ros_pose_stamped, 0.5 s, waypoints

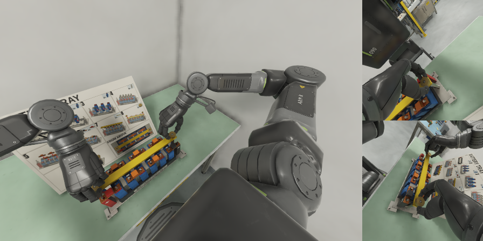R 317 -238 122, 0 0 -100, 17 99 0, 22, tips 13 29 124, 24 67 125, 6 64 125, -10 43 56, -22 42 51. L 315 57 123, 0 0 -100, 98 -19 0, 22, tips 15 -27 124, 24 -64 126, 6 -65 124, -10 -43 56, -22 -41 51. Base. Head -42 45. Camera 86 -56 529, 48 -47 -74, -67 -74 4
right_pose: {position: {x: 0.3168, y: -0.2377, z: 0.1216}, orientation: {x: -0.085, y: -0.996, z: 0.001, w: 0.000}}
right_gripper: {position: 0.0216}
right_thumb: {thumb_x: 0.0131, thumb_y: 0.0288, thumb_z: 0.1242}
right_index: {index_x: 0.0239, index_y: 0.0666, index_z: 0.1253}
right_middle: {middle_x: 0.0058, middle_y: 0.0641, middle_z: 0.1246}
right_ring: {ring_x: -0.0102, ring_y: 0.0430, ring_z: 0.0559}
right_little: {little_x: -0.0220, little_y: 0.0416, little_z: 0.0509}
left_pose: {position: {x: 0.3146, y: 0.0569, z: 0.1234}, orientation: {x: -0.770, y: -0.638, z: 0.002, w: 0.001}}
left_gripper: {position: 0.0222}
left_thumb: {thumb_x: 0.0145, thumb_y: -0.0273, thumb_z: 0.1244}
left_index: {index_x: 0.0244, index_y: -0.0645, index_z: 0.1256}
left_middle: {middle_x: 0.0062, middle_y: -0.0645, middle_z: 0.1245}
left_ring: {ring_x: -0.0100, ring_y: -0.0430, ring_z: 0.0558}
left_little: {little_x: -0.0217, little_y: -0.0414, little_z: 0.0514}
base: {forward: 0.0000, left: 0.0000, turn_left: 0.000}
head: {pan: -0.732, tilt: 0.787}

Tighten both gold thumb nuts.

right_pose: {position: {x: 0.3161, y: -0.2376, z: 0.1214}, orientation: {x: -0.086, y: -0.996, z: 0.001, w: 0.001}}
right_gripper: {position: 0.0065}
right_thumb: {thumb_x: 0.0211, thumb_y: 0.0398, thumb_z: 0.1212}
right_index: {index_x: 0.0224, index_y: 0.0595, index_z: 0.1235}
right_middle: {middle_x: 0.0058, middle_y: 0.0621, middle_z: 0.1236}
right_ring: {ring_x: -0.0104, ring_y: 0.0433, ring_z: 0.0558}
right_little: {little_x: -0.0213, little_y: 0.0409, little_z: 0.0516}
left_pose: {position: {x: 0.3149, y: 0.0565, z: 0.1225}, orientation: {x: -0.582, y: -0.813, z: 0.001, w: 0.002}}
left_gripper: {position: 0.0226}
left_thumb: {thumb_x: 0.0150, thumb_y: -0.0262, thumb_z: 0.1244}
left_index: {index_x: 0.0246, index_y: -0.0657, index_z: 0.1257}
left_middle: {middle_x: 0.0062, middle_y: -0.0658, middle_z: 0.1251}
left_ring: {ring_x: -0.0101, ring_y: -0.0433, ring_z: 0.0556}
left_little: {little_x: -0.0214, little_y: -0.0414, little_z: 0.0514}
head: {pan: -0.729, tilt: 0.787}
